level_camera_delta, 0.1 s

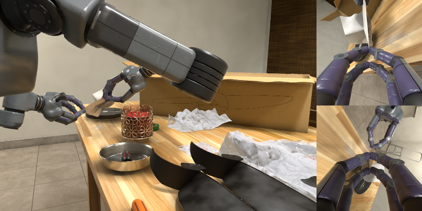R -202 162 1077, -79 57 21, -55 -82 16, 0, tips 22 -5 176, 22 7 177, -22 9 178, -22 -6 177. L -340 230 1088, 54 34 77, 27 80 -54, 0, tips 23 6 176, 22 -8 177, -22 -5 177, -22 7 177. Camera 296, 0 18 98, 100 0 0

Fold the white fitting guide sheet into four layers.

R507496502501502500500t500525486i500462476m500459474r500538475 L496504500500500501500t500475486i500538476m500538475r500464478
